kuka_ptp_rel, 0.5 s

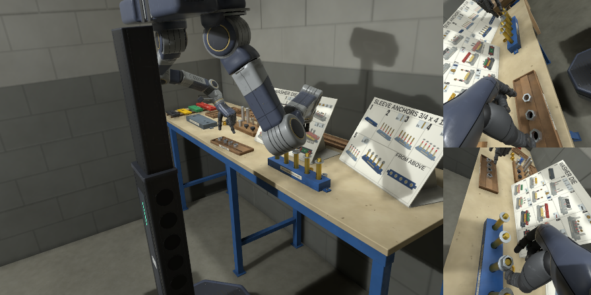R joints 55 31 -85 92 52 -63 -36, 441 -74 143, 0 0 -100, 45 89 0, 22, tips 16 21 124, 16 72 125, 7 43 67, -10 42 59, -22 40 54. L joints 82 60 -102 60 108 -69 -103, 392 406 95, 0 0 -100, -29 96 0, 59, tips 15 4 125, 15 -96 127, 6 -43 74, -10 -40 66, -21 -39 59. Torso joints 809. Base. Camera -357 -979 595, 43 83 -35, 87 -48 -8

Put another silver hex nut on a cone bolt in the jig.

R: PTP_REL {A1 11.87, A2 3.88, A3 0.23, A4 4.22, A5 9.13, A6 -7.74, A7 -9.79}
R: GRIP(23.1)
R: SET_index({index_x -1.0, index_y 0.5, index_z 0.0})
R: SET_middle({middle_x 0.0, middle_y -0.1, middle_z 5.1})
R: SET_ring({ring_x 0.1, ring_y -2.6, ring_z 3.8})
R: SET_little({little_x 1.1, little_y -2.0, little_z 2.7})
L: PTP_REL {A1 2.71, A2 -0.51, A3 0.40, A4 -1.36, A5 0.85, A6 5.36, A7 6.18}
L: GRIP(53.7)
L: SET_thumb({thumb_x 0.6, thumb_y -5.2, thumb_z -0.3})
L: SET_index({index_x 0.5, index_y 4.7, index_z -0.4})
L: SET_middle({middle_x 0.0, middle_y 0.1, middle_z 1.4})
L: SET_ring({ring_x 0.1, ring_y 0.0, ring_z 1.4})
